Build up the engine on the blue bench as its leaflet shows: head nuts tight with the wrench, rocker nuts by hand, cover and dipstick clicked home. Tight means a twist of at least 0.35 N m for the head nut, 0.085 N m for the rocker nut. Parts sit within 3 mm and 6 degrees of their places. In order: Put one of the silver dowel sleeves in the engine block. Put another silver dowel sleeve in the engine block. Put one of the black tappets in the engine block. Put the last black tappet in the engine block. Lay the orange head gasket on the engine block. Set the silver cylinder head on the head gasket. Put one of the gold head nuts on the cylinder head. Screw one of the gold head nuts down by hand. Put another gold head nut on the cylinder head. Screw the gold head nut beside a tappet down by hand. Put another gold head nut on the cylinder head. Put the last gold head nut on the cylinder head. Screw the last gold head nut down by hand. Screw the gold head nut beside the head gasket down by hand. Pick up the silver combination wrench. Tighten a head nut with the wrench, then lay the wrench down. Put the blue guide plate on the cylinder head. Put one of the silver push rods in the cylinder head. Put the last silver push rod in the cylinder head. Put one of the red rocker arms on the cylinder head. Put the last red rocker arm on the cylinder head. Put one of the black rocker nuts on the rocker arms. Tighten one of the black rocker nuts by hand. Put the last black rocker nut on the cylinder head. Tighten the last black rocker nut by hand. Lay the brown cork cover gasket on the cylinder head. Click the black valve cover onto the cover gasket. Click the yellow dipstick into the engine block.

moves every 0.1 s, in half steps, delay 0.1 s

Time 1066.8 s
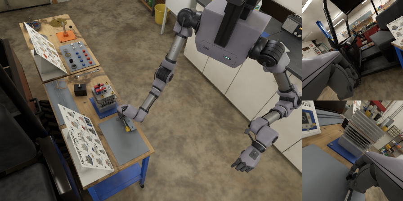C552 R476813450500600501450500586003t515533624i522560625m505544575r489540567l473537559e542727477 L627746343470594482561534572000t521456580i520453625m505456574r489460566l473463560e714710427

Rt501505499i500494498m500500498r500500498l500500499
Rt500507498i499493498m500500497r500500497l500500497
Rm500500497r500500497
R500498500m500500497r500500497
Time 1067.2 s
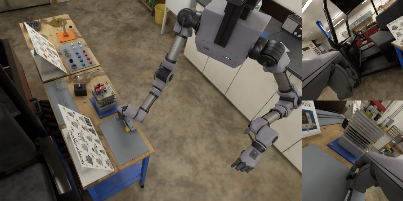C552 R476813450500600501450500586002t515534624i521558625m505544572r489540564l473537557e542727477 L627746343470594482561534572000t521456580i520453625m505456574r489460566l473463560e714710427

R500494500m500500497r500500497l500500498
R500490500t501505499m500500497r500500497l500500498
R500484500t502504499i500495498m500500497r500500497
R498478498i500496499m500500497r500501498l500501499
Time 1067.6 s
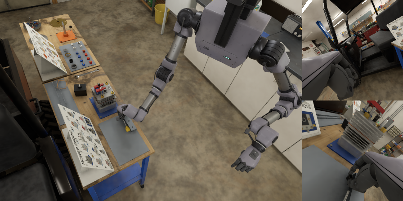C552 R476811450500600501450500586002t514534624i521558625m505544569r489540561l473537555e542727477 L627746343470594482561534572000t521456580i520453625m505456574r489460566l473463560e714710427

R498472498t501503499i500497499m500500499
R498466498500494500500r500501501
R498464500500488500500m500500501
R496456501500480500500m500500501l500500501
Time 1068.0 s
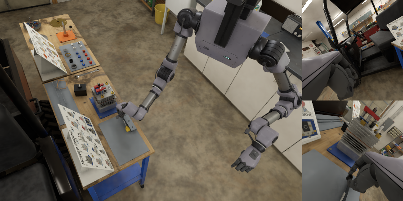C552 R475805450500600500447500585002t515534624i521559625m505544567r488541560l473538554e544729480 L627746343470594482561534572000t521456580i520453625m505456574r489460566l473463560e714710427

R492444502500472500500t501504499i500496499
R490436502500466500500t501505499i500495499
R489440504500464500500m500500499r500500499l500501499
R488446503500464500500
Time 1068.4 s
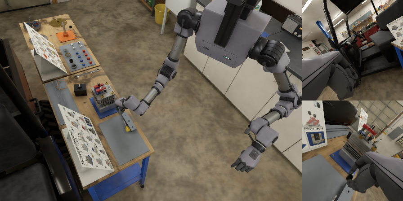C552 R474793450500600500431500573002t515534624i521559626m505544568r488541560l473538555e549732488 L627746343470594482561534572000t521456580i520453625m505456574r489460566l473463560e714710427

R488448503500462500500t501504499i500496498
R488448503500462500500t501502500i500497499
R487448505500462500500t500502500i500498499m500500502r500500502l500499501
R487448505500462500500t500502500r500499502l500499502
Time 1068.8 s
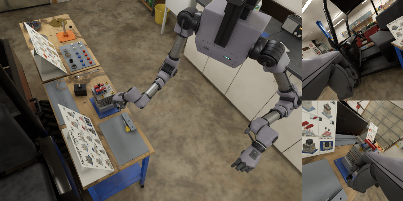C552 R472782451500600500414500552002t515533624i521559625m505544567r488541559l473539554e551733495 L627746343470594482561534572000t521456580i520453625m505456574r489460566l473463560e714710427

R489448504500462500500t500502500i500499500m500500503r500499503
R489448504500462500500l500500502
R487450505500462500500t501501500m500500502r500500502
R483454508500462500500m500500502l500500502
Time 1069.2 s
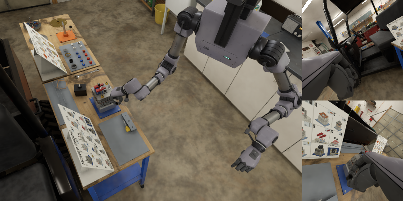C552 R469772452500600501403500526003t514534625i522560626m505544570r489540563l473538556e550734503 L627746343470594482561534572000t521456580i520453625m505456574r489460566l473463560e714710427

R482460510500462500500
R480462512500462500500i500499499r500500501l500499501
R479464515500462500500t500501499m500500501
R478464513500462500500
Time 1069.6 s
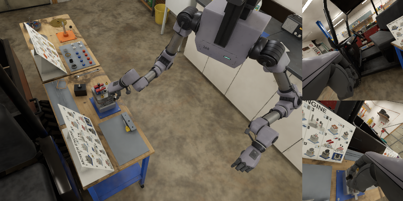C552 R465763454500600501400500499003t515533625i522559626m505544572r489541564l473538558e544733512 L627746343470594482561534572000t521456580i520453625m505456574r489460566l473463560e714710427

R478464513500462500500i500499500r500500501
R478464513498462498500t500503499i500497499
R479464515498462498500t500506498i499494498m500500498r500500498l500501499
R479466515500462500500t500507498i499493498m500500497r500500497l500500498
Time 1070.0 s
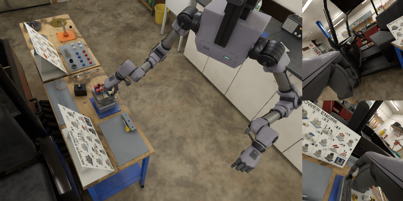C552 R461756457500600501404500472002t515534624i522559625m505544572r489540565l473538558e534728525 L627746343470594482561534572000t521456580i520453625m505456574r489460566l473463560e714710427

R479470515500462500500m500500497
R477478515500462500500t501506499m500500497r500500497l500500498
R474488520500462498500t502506499m500500497l500500498
R474496522500462498500t502505499m500500497r500500497l500500498
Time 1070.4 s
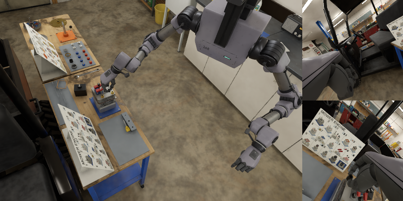C552 R456751460499600501415500447001t514535624i521558625m505544569r489541561l473538556e521716540 L627746343470594482561534572000t521456580i520453625m505456574r489460566l473463560e714710427

R472500524498462498500t502504499i500496499r500501498l500501498
R472500524498462500500t501503499i500497499r500501500l500501499
R472500524498462500500t501502499i500498499m500500502l500501501
R472500522500462500500t501501500m500500503r500500503l500500502
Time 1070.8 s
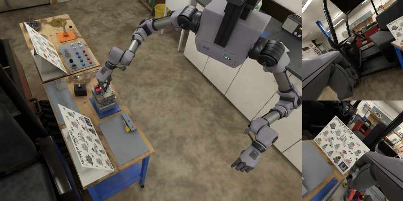C552 R451750464499600501433500426002t515534624i521559625m505544566r488541559l473539554e509698552 L627746343470594482561534572000t521456580i520453625m505456574r489460566l473463560e714710427

R472500522500462498500i500499500m500500503r500499503l500499502
R472500520500464498500t501503499i500497499m500500502l500499502
R472500522500462500500t500505499i499495499m500501500r500499500l500500501
R474502522500462500500t500504499i500496499m500500499r500500499l500501499
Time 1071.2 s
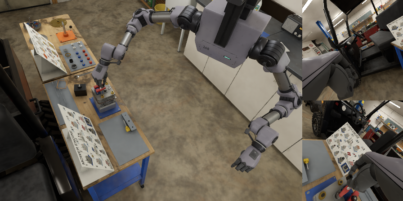C552 R445751469500600501455501411002t515534624i522559625m505544570r489541562l473538556e501683556 L627746343470594482561534572000t521456580i520453625m505456574r489460566l473463560e714710427

R478508519500462500500t500503499
R483514514500466498500i500497499
R488520511500468498500t501502499i500498499m500500501r500500501l500499501
R493518508500474498500t501501500m500500502
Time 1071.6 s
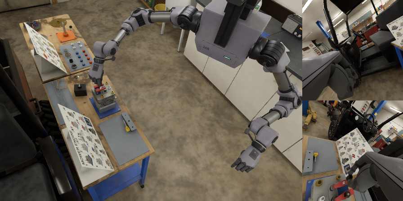C552 R441752472500600500479500402002t514534624i521559626m505544568r489541561l473539555e498681553 L627746343470594482561534572000t521456580i520453625m505456574r489460566l473463560e714710427

R497518505500482500500i500499500r500500502l500499502
R498514502t501504499i500496499r500500501l500500501
R500512500502498500500t501506499i500495499m500500499r500500499l500501499
Rt500505499i500496499m500500498
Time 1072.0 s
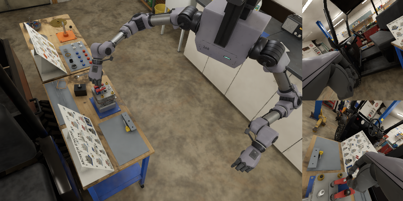C552 R440756473500600500490500401002t515534624i521559626m505544570r489541563l473538557e499686550 L627746343470594482561534572000t521456580i520453625m505456574r489460566l473463560e714710427

Rt500503499i500497499
R498500500t500502499i500498499m500499500
Rm500500501r500500501l500499501
Rt501501500i500499500m500500502
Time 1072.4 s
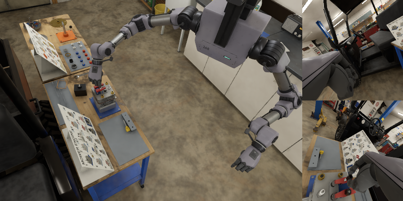C552 R440757473500600501490501400002t514534624i521559625m505543569r489541561l473539555e499688549 L627746343470594482561534572000t521456580i520453625m505456574r489460566l473463560e714710427

Rt501502500i500498500r500500502l500499502
Rt501503500i500496499r500500501l500500501
Rr500500499
Ri500497499r500500499l500500499
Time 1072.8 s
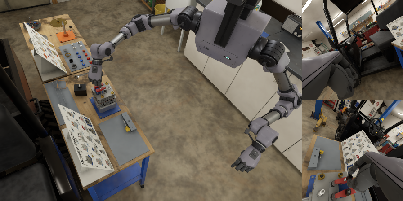C552 R440757473500600501490501401002t515534624i521559626m505544570r489540563l473538557e499688549 L627746343470594482561534572000t521456580i520453625m505456574r489460566l473463560e714710427

Rt500502499
Ri500499499r500500501l500500501
R502502498i500499500m500500501l500500501
R502504498r500500502
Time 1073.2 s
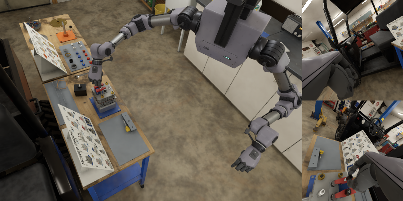C552 R440757473500600501490501401002t514533624i521559625m505544571r489540563l473538557e499688549 L627746343470594482561534572000t521456580i520453625m505456574r489460566l473463560e714710427

R502506498i500497500
R500506498i500497499
hold
R500504500i500498499m500500501
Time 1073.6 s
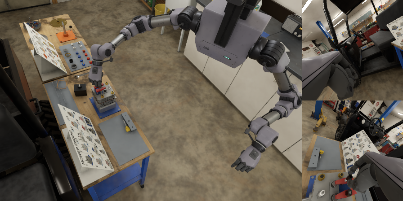C552 R440758473500600501490501400002t514534624i521559626m505544571r489540564l473538557e500690548 L627746343470594482561534572000t521456580i520453625m505456574r489460566l473463560e714710427

Rl500500501
R500506500t501501500
Ri500499500
R500504500
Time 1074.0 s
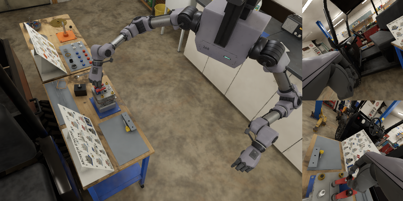C552 R440759473500600501490501401003t515533624i521559626m505543572r489540564l473538558e500691548 L627746343470594482561534572000t521456580i520453625m505456574r489460566l473463560e714710427

R500504500m500500501r500500501
hold
Rt500501500
Ri500500499
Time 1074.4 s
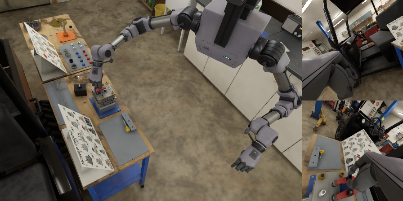C552 R440759473500600501490501401002t515534624i521559626m505543573r489540565l473538558e501691547 L627746343470594482561534572000t521456580i520453625m505456574r489460566l473463560e714710427

Ri500499500
hold
Ri500499500
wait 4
Rt500501500
Rt500501500
Rt500499500i500501500
hold
Rt500498500i500502500
Rt500498500i500502500
Rt500495500i500505500
Rt500497500l500500501
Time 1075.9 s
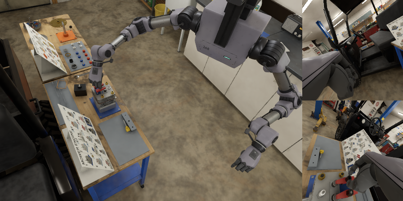C552 R440759473500600501490501401005t515531625i522560626m505543573r489541565l473538558e500691547 L627746343470594482561534572000t521456580i520453625m505456574r489460566l473463560e714710427

Rm500500501r500500501
hold
hold
R500502500
R500506502500502500500
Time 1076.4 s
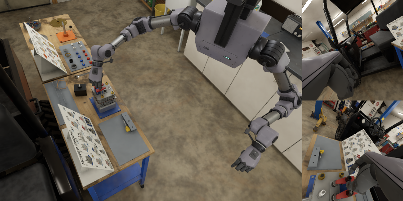C552 R440759473500600501490501401010t515528625i522564626m505543574r489541566l473538559e501691547 L627746343470594482561534572000t521456580i520453625m505456574r489460566l473463560e714710427

R498508502500504500500
R498508502500504500500
R498506500500504500500
hold
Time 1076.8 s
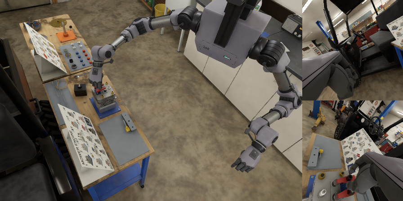C552 R440761473500600501488501401010t515528625i522564626m505543574r489541566l473538559e501692547 L627746343470594482561534572000t521456580i520453625m505456574r489460566l473463560e714710427

R500502500
hold
Rt500505500i499497500
Rt501503499i500498499
Rt501508498i500494498m500500499r500500499l500500499
Rt500503500i500498500m500500501r500499500l500500501
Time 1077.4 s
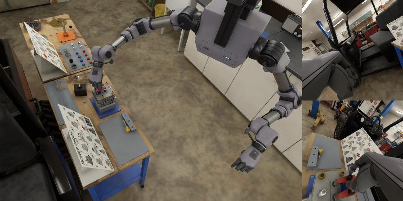C552 R440761473500600501487501401006t515531625i522562626m505543574r489541566l473538559e501693547 L627746343470594482561534572000t521456580i520453625m505456574r489460566l473463560e714710427

Rt500501500m500500501l500500501
Rt500504499i500497499m500500499r500500499l500500499
Rt501506498i500495498m500500497r500500497l500500497
Rt500502499i500498499
R500500500500504500500t500503499i500497499m500500497r500500497l500500498
R500500500498514500500m500500497r500500497l500500498
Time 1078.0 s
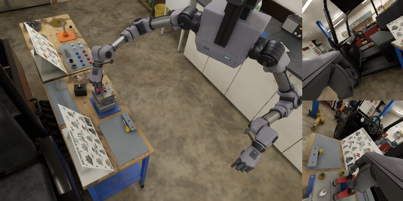C552 R440761473500600501487501401002t515534624i522560625m505543572r489540563l473538557e501693547 L627746343470594482561534572000t521456580i520453625m505456574r489460566l473463560e714710427

R500502500500524500500t501504499m500500497l500500498
R500502500500532500500m500500497r500501498l500501498
R500502500500536500500t501504499m500500497
R500502502500538500500t502505499i500497499r500501498l500501498
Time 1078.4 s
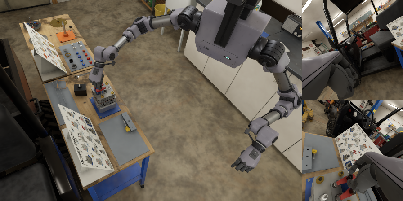C552 R440761473501600501469501405002t515534624i522559624m505544568r489541560l473538555e503692550 L627746343470594482561534572000t521456580i520453625m505456574r489460566l473463560e714710427

R500502500500540502500t502506499i500495499m500501498r500501498
R500502500500540502500t502507498i500494498m500501498r500501498l500501498
R502502500500538500500t501509498i499493498m500501498r500501498
R500502500500540500500t502510497m500500498r500501498l500501498
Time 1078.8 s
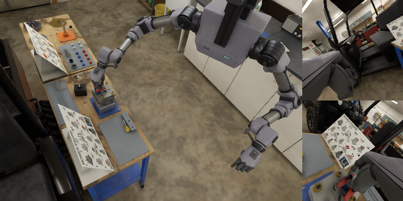C552 R440761473500600501444501417002t515534624i521558624m505545565r488542558l472539552e506694552 L627746343470594482561534572000t521456580i520453625m505456574r489460566l473463560e714710427

R500502500500540500500m500500498
R500502502500540502500
R500502500500538502500
R502502500500538500500
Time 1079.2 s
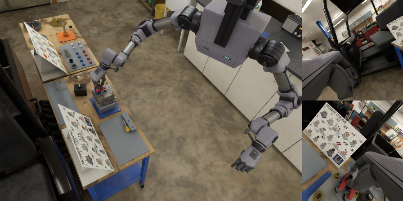C552 R440761474500600501424501436001t514535624i521558625m505545563r488543556l472540551e510699552 L627746343470594482561534572000t521456580i520453625m505456574r489460566l473463560e714710427

R502502500500540500500
R502502500500540500500
R502502500500540500500
R502502500502538500500
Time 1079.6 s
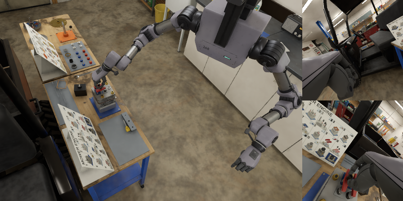C552 R441761474500600500409500459001t514535624i521558625m505545563r488543556l472540551e514706548 L627746343470594482561534572000t521456580i520453625m505456574r489460566l473463560e714710427

R502502500502538500500
R502502500502538500500
R502502500500540500500
R502502500502540500500
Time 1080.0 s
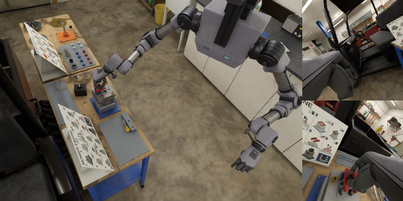C552 R441761474500600500401500485001t514535623i521558625m505545563r488543556l472540551e518713542 L627746343470594482561534572000t521456580i520453625m505456574r489460566l473463560e714710427

R502502500502538500500
R502502500502538500500
R502502500502540500500
R502502500502540500500
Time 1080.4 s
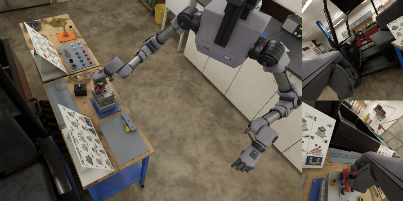C552 R441761474500600500401500513001t514535623i521559625m505545563r488543556l472540551e521719533 L627746343470594482561534572000t521456580i520453625m505456574r489460566l473463560e714710427

R502502500500540500500
R502502500500538500500
R502502500502538500500
R502502500502540500500t504509497i499492497
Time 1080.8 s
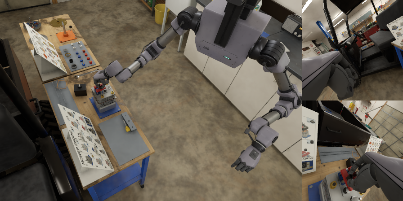C552 R441761474500600500408500540001t514535623i521559625m505545563r488543556l472540551e522723524 L627746343470594482561534572000t521456580i520453625m505456574r489460566l473463560e714710427

R502502500502536500500
R500502500500526500500
R500500500500516500500
hold
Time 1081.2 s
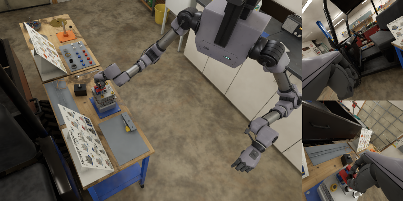C552 R442762474500600500420500559001t515535623i521558624m505545563r488543556l472540551e522724515 L627746343470594482561534572000t521456580i520453625m505456574r489460566l473463560e714710427

R500498500
hold
R500496500
hold
